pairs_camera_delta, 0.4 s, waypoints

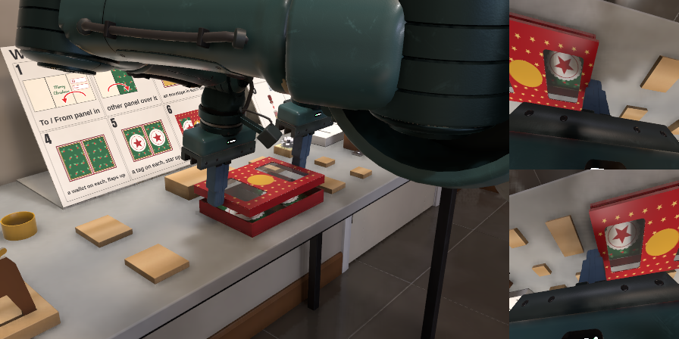R 82 -11 959, -10 88 46, -70 26 -67, 0. L -62 44 821, -10 89 45, -70 26 -67, 0. Base. Camera 398, -1 -93 -37

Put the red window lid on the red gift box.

R: position x=+2 y=+1 z=-4 rotation rx=-0.4 ry=-0.1 rz=+0.0 | L: position x=+4 y=-1 z=-1 rotation rx=+0.1 ry=+0.3 rz=-0.4 grip=+1
